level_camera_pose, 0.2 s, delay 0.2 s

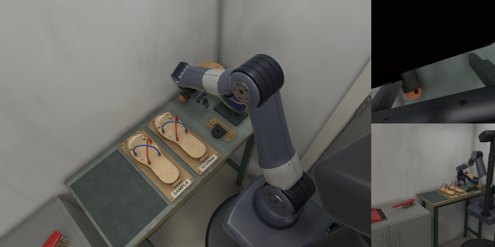R -11 837 691, 17 93 32, 69 12 -71, 110. Base. Camera 884, -6 83 55, 100 7 0
R497709423517593532569512429110 B500500500

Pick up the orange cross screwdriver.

R496709425519594530569509429110
